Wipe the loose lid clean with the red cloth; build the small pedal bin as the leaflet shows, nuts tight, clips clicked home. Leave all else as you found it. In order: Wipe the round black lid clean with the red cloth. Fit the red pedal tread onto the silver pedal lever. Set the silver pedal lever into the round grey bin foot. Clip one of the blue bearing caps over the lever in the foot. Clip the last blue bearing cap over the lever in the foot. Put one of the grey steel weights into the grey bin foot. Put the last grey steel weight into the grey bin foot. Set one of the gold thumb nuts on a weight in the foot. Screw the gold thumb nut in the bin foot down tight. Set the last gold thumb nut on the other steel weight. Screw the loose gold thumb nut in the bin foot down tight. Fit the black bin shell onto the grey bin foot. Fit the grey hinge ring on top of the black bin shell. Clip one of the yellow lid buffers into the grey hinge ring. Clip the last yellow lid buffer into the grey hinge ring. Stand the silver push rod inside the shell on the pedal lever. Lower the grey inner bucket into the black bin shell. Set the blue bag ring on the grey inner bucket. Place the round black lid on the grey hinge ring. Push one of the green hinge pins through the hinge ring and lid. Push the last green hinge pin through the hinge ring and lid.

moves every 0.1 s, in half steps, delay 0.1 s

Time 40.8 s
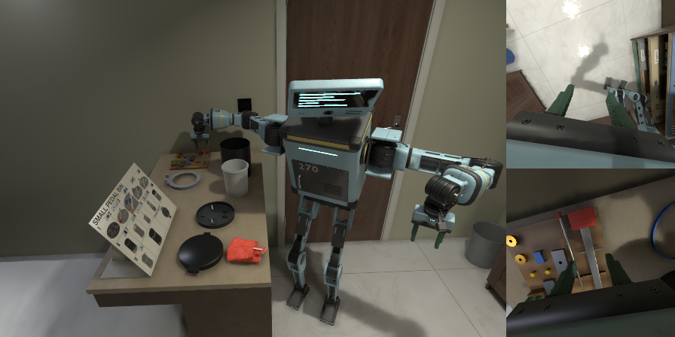C530 R413707667500600505600500500054e490657662 L636687434499600499414499551060e700645476

R499516494
R500504500498500499500
hold
R500500500
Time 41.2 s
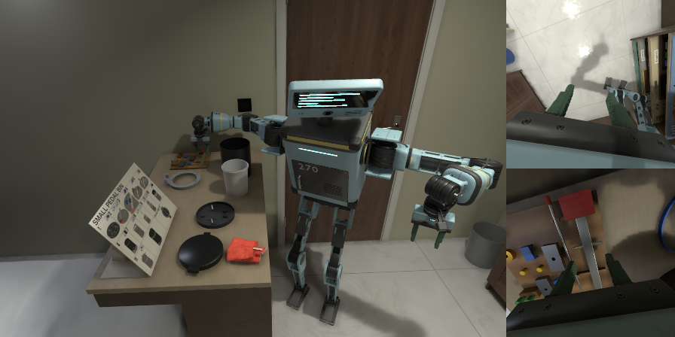C530 R413711665500600499600500500054e490660661 L636687434499600499414499551060e700646476

R500500500500500500472
hold
hold
hold
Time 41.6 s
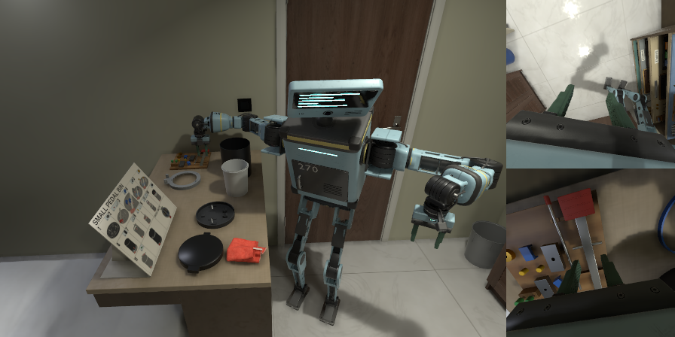C530 R413712665500600499600500500031e490660661 L636687434499600499414499551060e700646476

R500508500
R500520503
R500526503
R499528502
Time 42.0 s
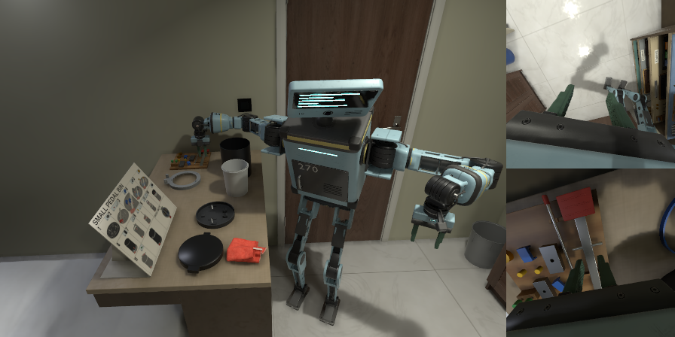C530 R413714665501600499600499500026e490660661 L636687434499600499414499551060e700646476

R500522500
hold
hold
hold
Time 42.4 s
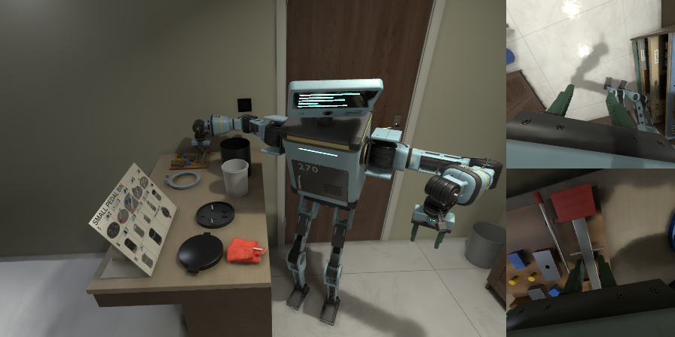C530 R413718665500600499600500500026e490661661 L636687434499600499414499551060e700646476

R500500500501500498474
hold
hold
hold
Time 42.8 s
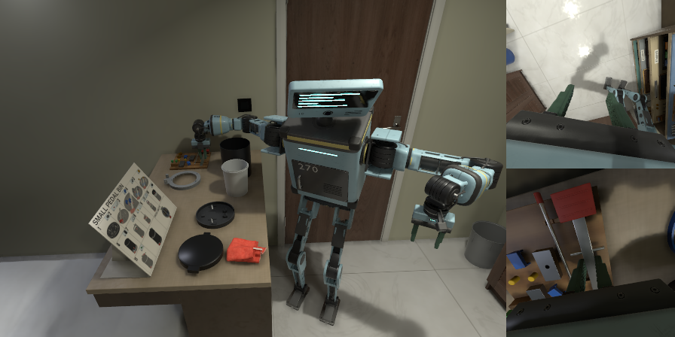C530 R413718665501600500600499500017e490661661 L636687434499600499414499551060e700646476

R500486500
R500460500e503488502
R498442483500504500500e499486502
R494434458500512500500e493482500
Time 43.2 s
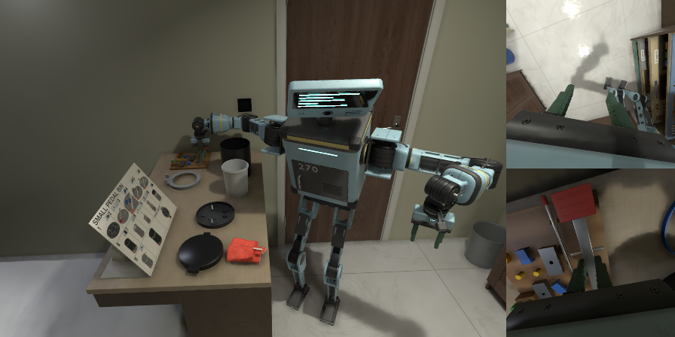C530 R413712665501600500600499500017e490660661 L636687435499600499414499551060e700646476

R491436428500518500500e487476498
R492442404498522496500e479464494
R497446390496526495500e473450492
R502450384496528495500e473452490
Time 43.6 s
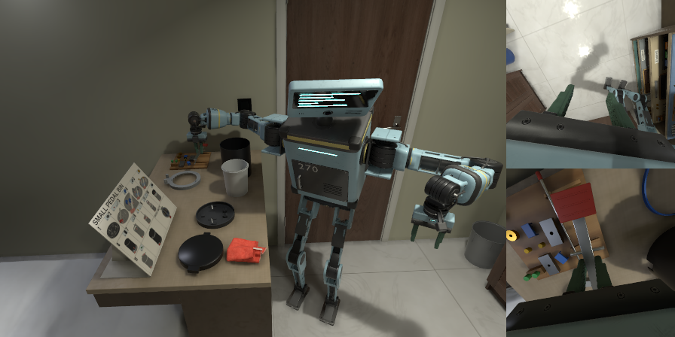C530 R412699648502600499599498485017e487654661 L636687434499600499414499551060e700646476

R507456383496530495500e472452487
R511458381495532494500
R514460381496532492500e466466479
R519462382498532493500e461470476
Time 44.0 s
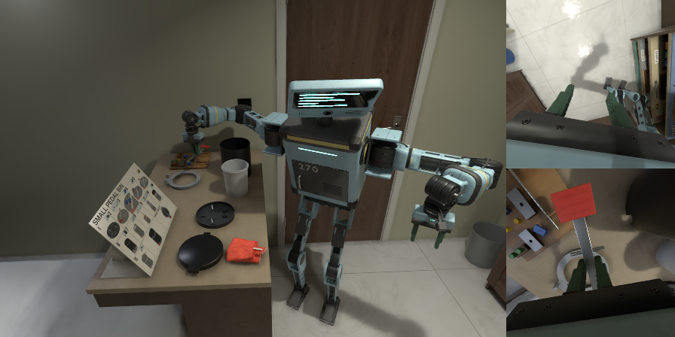C530 R414689622506600495593493463017e481645658 L636687434499600499414499551060e700646476

R523466382499534494500
R527466383499536494500
R532470384499536494500
R533472385501536496500
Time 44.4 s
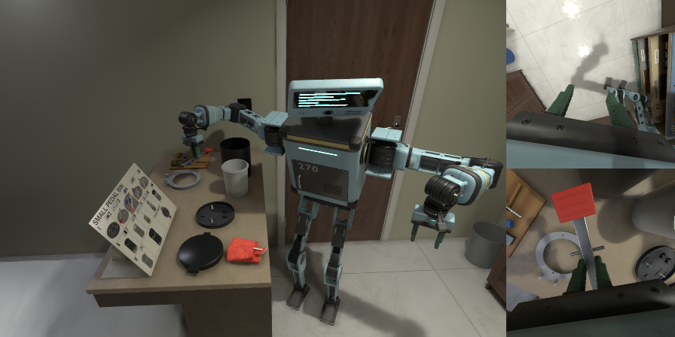C530 R419682596509599493580489441017e472640652 L636687434499600499414499551060e700645476

R538476386502536497500e448504453
R541480386504536498500e446510449
R545486386504534501500e443510440
R549490387504534501500e443508432
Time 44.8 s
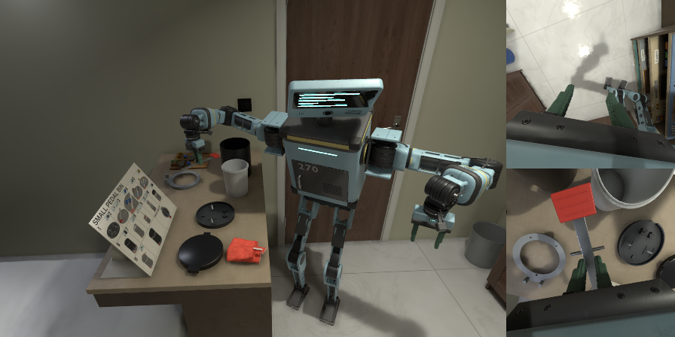C530 R427677571508599494561490422017e461640642 L636687434499600499414499551060e700646476

R553500390504536501500e443514425
R553510392505536504500
R555524396505534504500
R557540403505532504500
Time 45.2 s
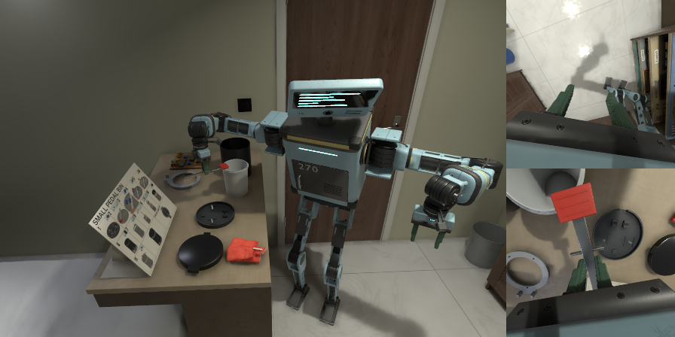C530 R439678547505600496539494408017e448643626 L636687434499600499414499551060e700646476

R553558412505530504500
R547580428505530504500
R535598446503524502500
R522610467502516501500
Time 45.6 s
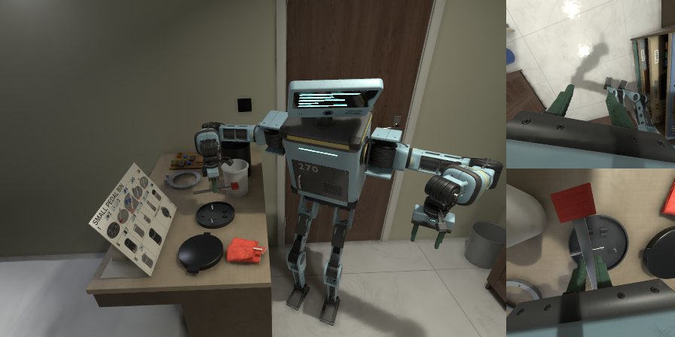C530 R451695528501600500516500401017e440651604 L636687434499600499414499551060e700646476

R512602484e498520489
R504580495499502502500
R500548500
R500522503
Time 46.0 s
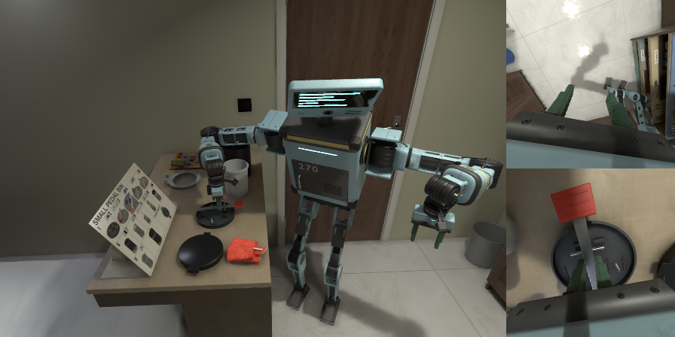C530 R452712526500600500513500401017e440655602 L636687434499600499414499551060e700645476

hold
hold
hold
R495510496502504501500
R492518494500506503500
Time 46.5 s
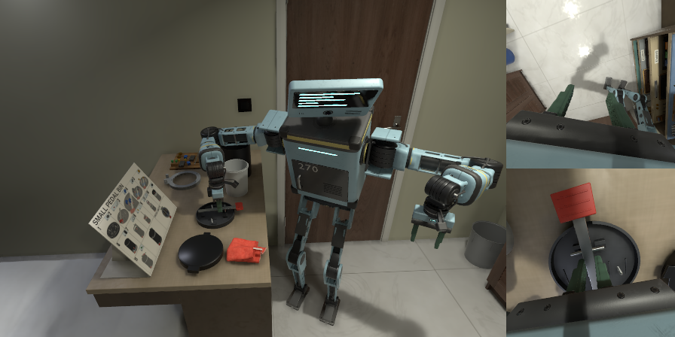C530 R452714526500600500513500401017e440655603 L636687434499600499414499551060e700645476

R495516496
hold
R500504500
R501506498
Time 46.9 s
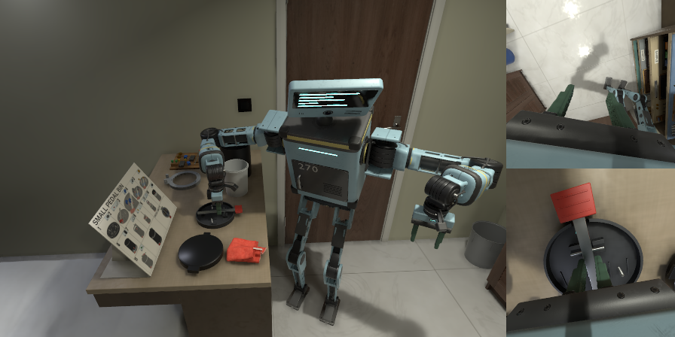C530 R451717525499600500510500401017e440656602 L636687434499600499414499551060e700645476

R501508498
R498508499
R497506500
R499502502
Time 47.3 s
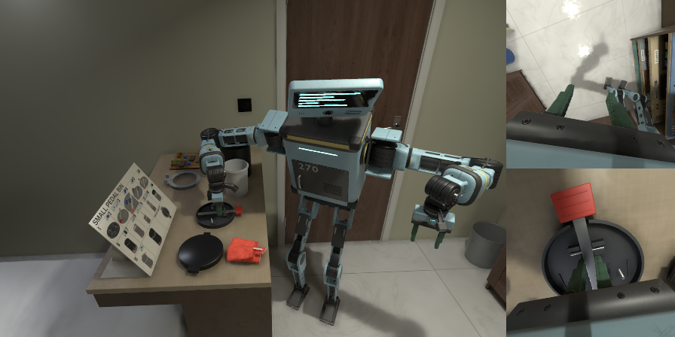C530 R451718525499600500510500401017e440657601 L636687434499600499414499551060e700645476

hold
hold
R500500500500502500518
hold
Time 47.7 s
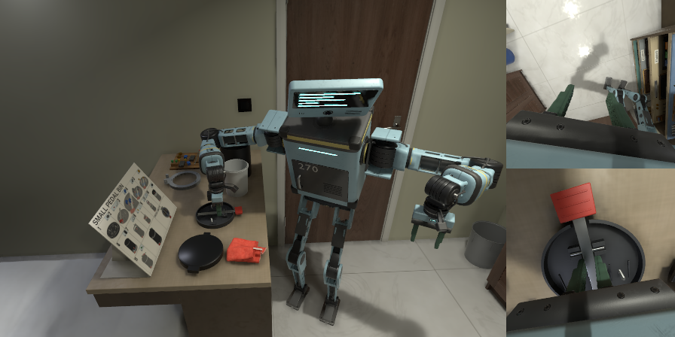C530 R451719525499600500510500401017e440657602 L636687434499600499414499551060e700645476

hold
hold
R500494500
R500466500
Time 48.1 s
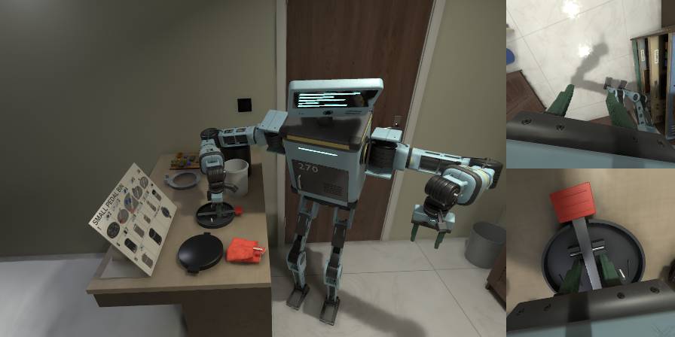C530 R451719525499600500509500400035e440657602 L636687434499600499414499551060e700645476

R496436505
R482418521
R464416545502500501500
R444438575
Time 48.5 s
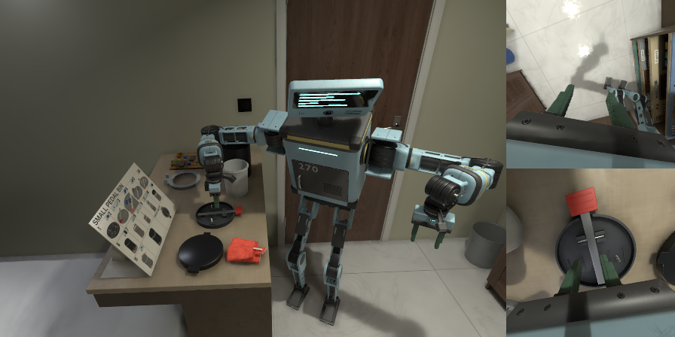C530 R449704529499600500510500400035e440653604 L636687434499600499414499551060e700645476

R431468599
R429494612
R433508610
R443510592e545474574
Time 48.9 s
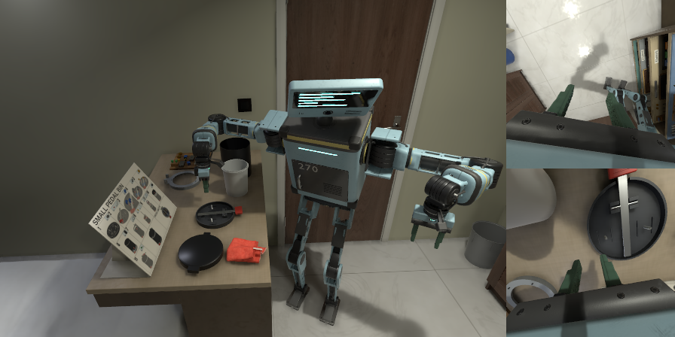C530 R434699550499600500510500400035e447645624 L636687435499600499414499551060e700645476

R459506569
R477502538
hold
hold
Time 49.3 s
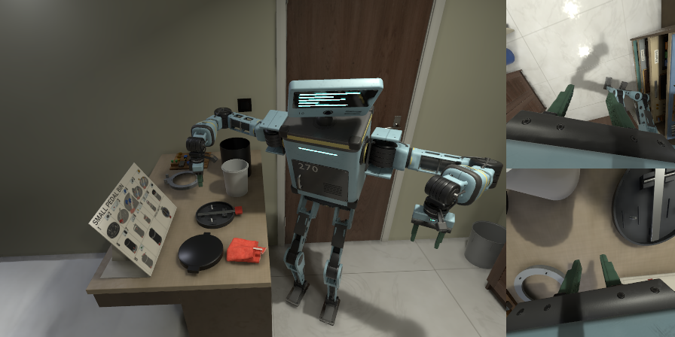C530 R427700563499600500510500400035e455640635 L636687435499600499414499551060e700645476

hold
B499500500
B492495501
B482489501
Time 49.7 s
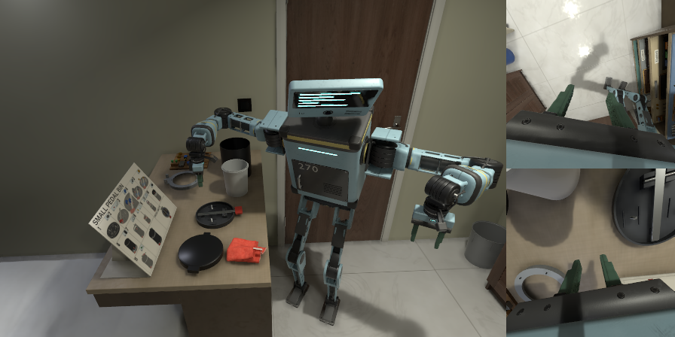C530 R427700563498600500510500400035e455640635 L636687435499600499414499551060e700645476

B475485502
B478487502
R500500503
hold
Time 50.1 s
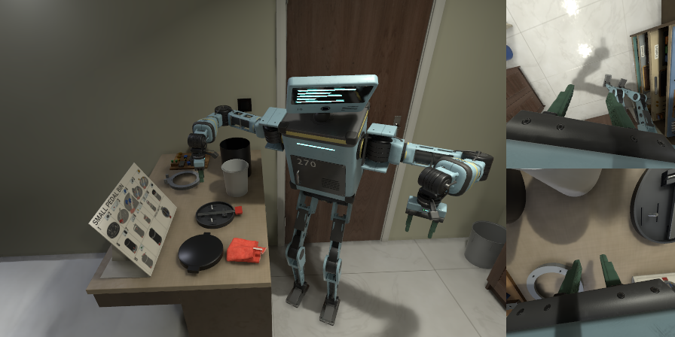C530 R426700574498600499510500401035e454640644 L637686447499600499414500550060e700645487

hold
hold
hold
hold
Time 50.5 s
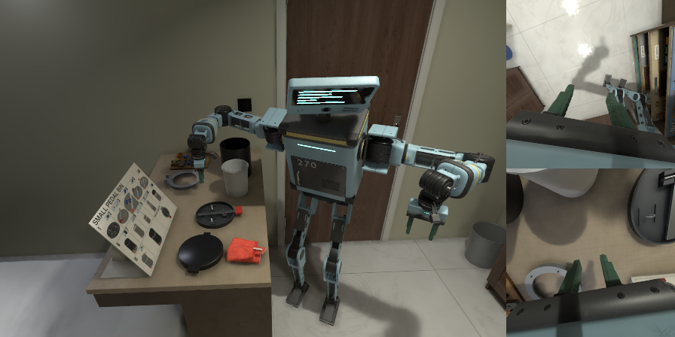C530 R427700572498600500510500401035e454640644 L637687445499600499414499550060e700645487

hold
hold
hold
hold
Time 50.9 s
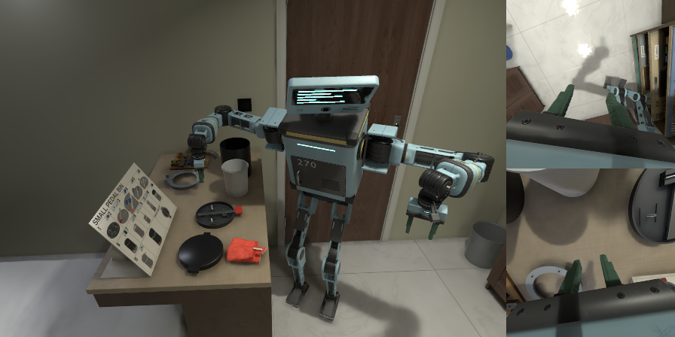C530 R427700572498600500510500401035e454640644 L637687445499600499414499550060e700645487

R487500530
R472502561
R459498589
R449494604500502500500
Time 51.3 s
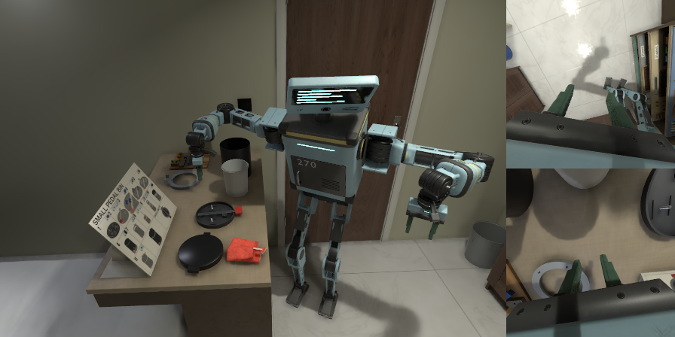C530 R422700581499600500510500401035e457639648 L637687445499600499414499550060e700645487

R446492609500504500500e541484538
R446490609500504500500e536494532
R446488609498504499500e531496526
R446488609501504498500e521498518
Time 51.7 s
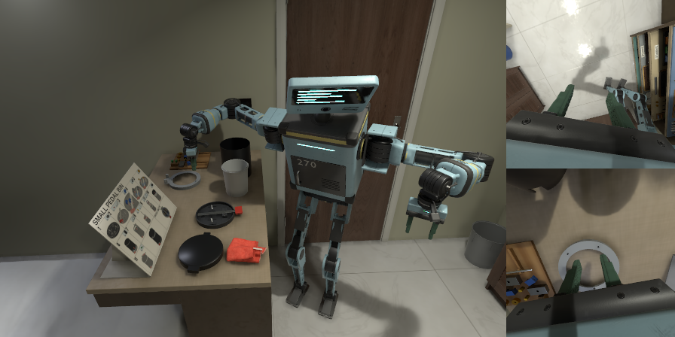C530 R411698605499600499508500400035e466635657 L637687445499600499414499550060e701645487

R447490610
R447490610500504500500
R449492612
R452494611502504501500
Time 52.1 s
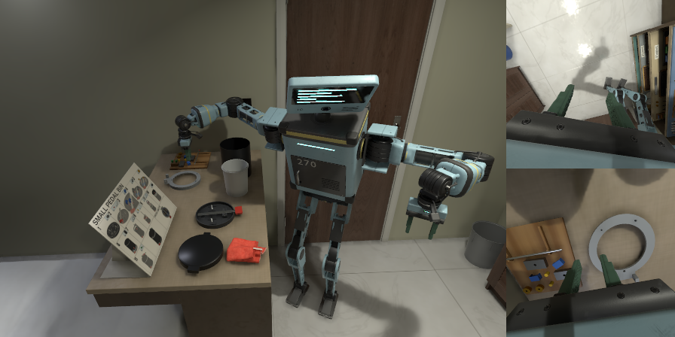C530 R399696629500600499505499400035e470634660 L637687445499600499414499550060e701645487

R453500612502504501500e489512492
R456504612e478520486
R463510607500502500500e470522480
R466516599
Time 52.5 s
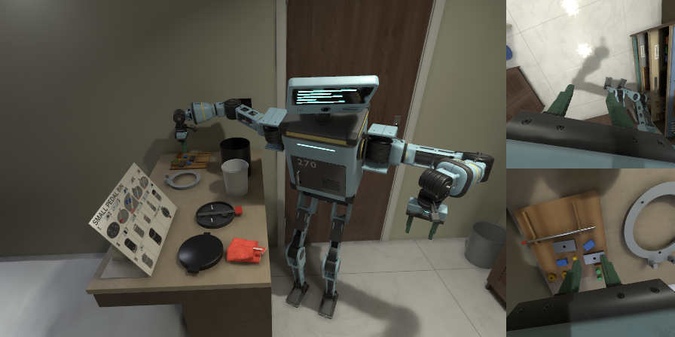C530 R390696654500600499502499400035e467636658 L637687445499600499414499550060e700645487

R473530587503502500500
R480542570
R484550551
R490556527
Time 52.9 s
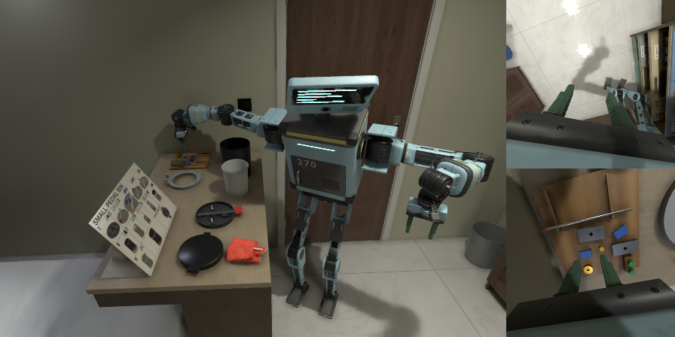C530 R385704672501600499501499400035e459642651 L637687445499600499414499550060e701645487

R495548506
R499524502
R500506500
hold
